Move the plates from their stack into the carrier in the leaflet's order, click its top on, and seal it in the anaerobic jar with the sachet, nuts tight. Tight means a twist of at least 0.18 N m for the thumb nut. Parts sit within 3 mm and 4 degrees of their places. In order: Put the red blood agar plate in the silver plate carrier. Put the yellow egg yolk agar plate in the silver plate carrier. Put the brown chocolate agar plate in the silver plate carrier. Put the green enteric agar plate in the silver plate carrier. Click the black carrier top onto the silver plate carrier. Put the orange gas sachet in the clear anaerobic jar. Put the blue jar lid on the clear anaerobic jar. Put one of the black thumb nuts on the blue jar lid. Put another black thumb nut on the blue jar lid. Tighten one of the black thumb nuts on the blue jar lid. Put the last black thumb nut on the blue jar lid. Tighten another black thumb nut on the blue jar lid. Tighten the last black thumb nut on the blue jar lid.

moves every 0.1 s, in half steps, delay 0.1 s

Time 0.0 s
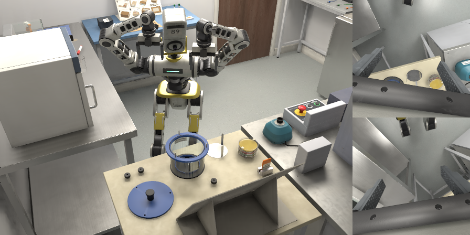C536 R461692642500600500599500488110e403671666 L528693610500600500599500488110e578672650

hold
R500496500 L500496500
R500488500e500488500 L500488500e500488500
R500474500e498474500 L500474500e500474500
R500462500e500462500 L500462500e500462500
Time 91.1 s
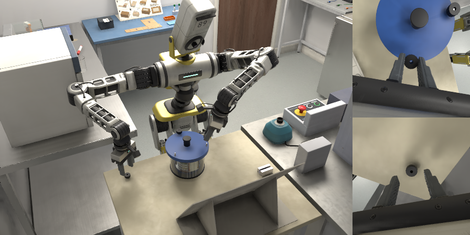C536 R440753500500600500452500412049e389686549 L526721512466594505513500599025e591658563

R498534502 L500530500
R498542500 L500528500
R498536500 L500524500
R498524502e500510498 L500522498
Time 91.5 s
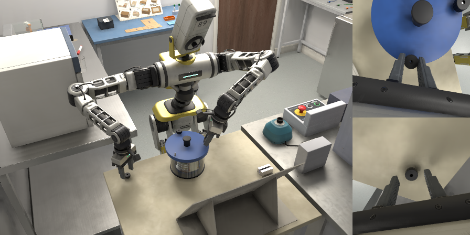C536 R440760500500600500452500412049e390686548 L526727513466594505513500599025e591661562

R498512500e498510502 L498514498
hold
hold
R500500500500500500472
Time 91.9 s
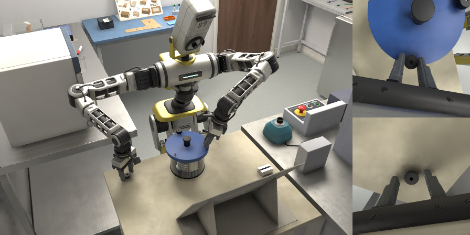C536 R440762500500600500452500412049e389688548 L526729513466594505513500599025e591662562

hold
hold
R500502498500500500495
R500498498
R500488498
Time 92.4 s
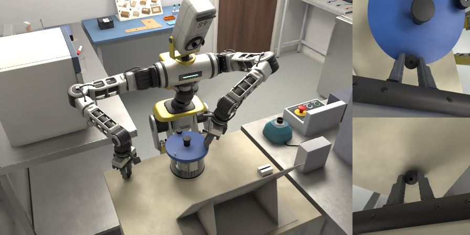C536 R440762500500600500452500412025e389688548 L526729513466594505513500599025e592662562

R500472498
R500452498
R502438500
R502446500
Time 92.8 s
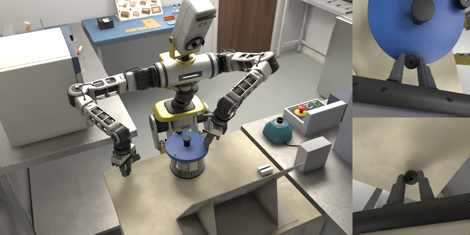C536 R440754500500600499452499412025e388687550 L526729513466594505513500599025e592662562

R500462498
R500482498
R500494498
hold
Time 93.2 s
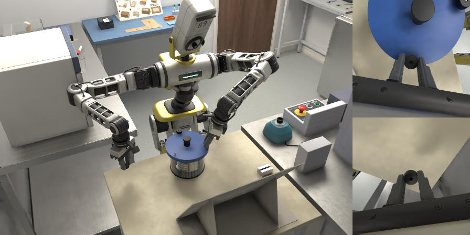C536 R440747500500600500452500412025e388687550 L526729513466594505513500599025e592662562

hold
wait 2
R498504498
hold
hold
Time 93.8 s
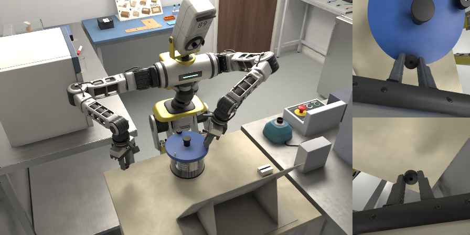C536 R440748500500600500452500412025e388687550 L526729513466594505513500599025e592662562

hold
L500504496498498500514
L500504496498498500511
hold
L498500500500500500500
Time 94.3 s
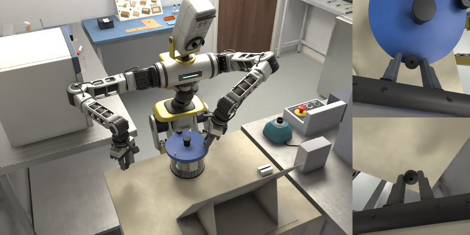C536 R440748499500600500452500412025e388687550 L526729512466594504513500599036e592662562

L500500500500496496500e492486499
L500502498499486488500
L500502498498476482500
L502502500498470476500
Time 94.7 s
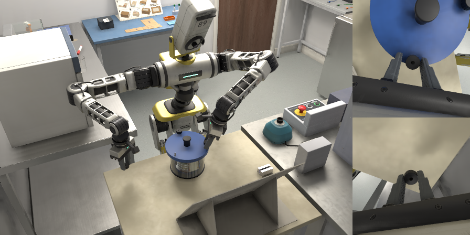C536 R440748500500600500452500412025e388686550 L526730512471596502506500600036e588657562

L502502500501468472500
L502502500503466472500
L502500500504468474500
L502498502504472478500
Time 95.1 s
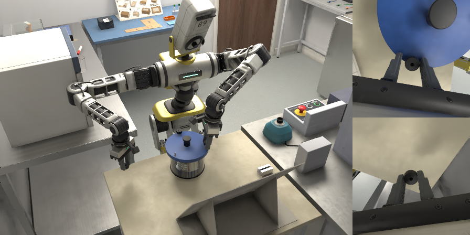C536 R440748500500600500452500412025e388686550 L526730512491600498481500598036e577651561

L502500502503482484486
L500500500
hold
L500500498500500500495
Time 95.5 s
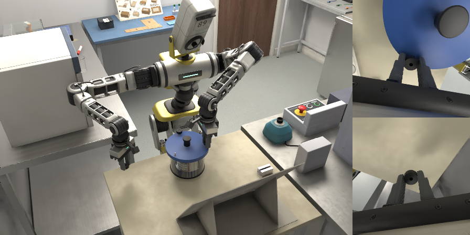C536 R440748500500600500452500412025e388686550 L526730513500600500471500596025e573649561

L500500498500526500500e502502500
L500500498500572500500e512512497
L502500498500606500500e521522492
L500500498500618502500e523526490
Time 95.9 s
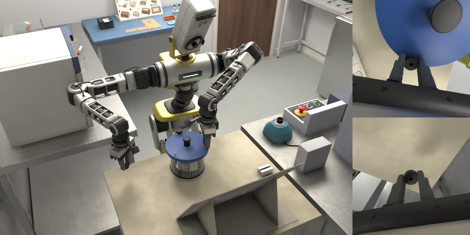C536 R440748500500600500452500412025e388686550 L526730513500600500504500600024e575652560

L500500498500620500500e521528490
L500502498500620500500e519528490
L500502498500620500500e517526492
L500500498500620500500e515526491
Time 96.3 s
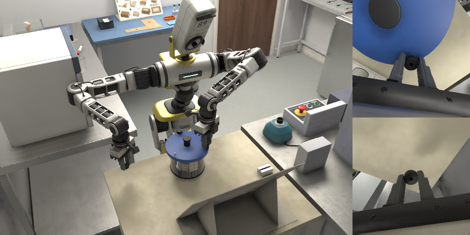C536 R440748500500600500452500412025e388686550 L526730513500600500579500561024e579657558

L500502498500618500500e513526493
L498502498500618500500e511526493
L498502498500620500500e509526493
L498502498502620500500e509524493
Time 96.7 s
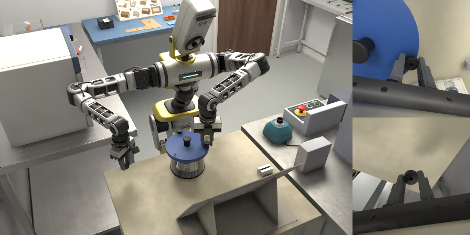C536 R440748500500600500452500412025e388687550 L527730513500600500598500479024e582662557

L496502498502620500500e507522493
L496502498500620502500e507520495
L496502500500620502500e506522497
L496502500500620502500e506522497
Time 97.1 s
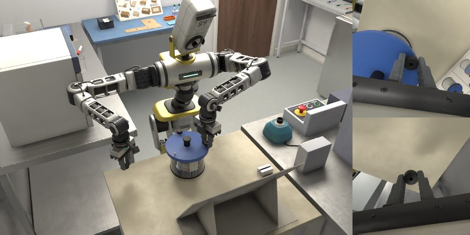C536 R440748500500600500452500412025e388687550 L527730512501600500546500411024e583666556

L496502500502620502500e505520494
L494502499502620500500e503518494
L494502501500620500500e502518496
L496502502500620500500e502518496
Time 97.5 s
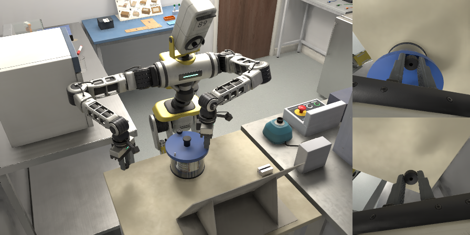C536 R440748500500600500452500412025e388686550 L527730512501600500462500408024e584670555

L496502502502620500500e502518496
L496502502502620500500e502516496
L496502502502622500500e502514498
L498502502502622500500e502514498
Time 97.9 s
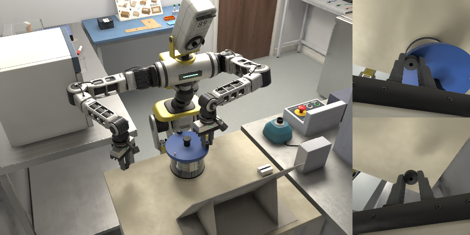C536 R440748500500600500452500412025e388686550 L527730512501600499404501470024e585673555

L498502502502620500500e502514498
L498502502502620500500e502512498
L498502502500592500514
L498502502500544500512
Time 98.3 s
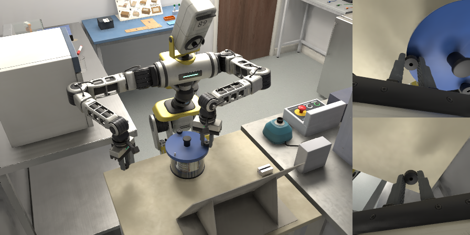C536 R440748500500600500452500412025e388686550 L526730512500600499416501554024e585675554

L500500500502512500500
hold
L500500500500472500500
L500500500500424500500
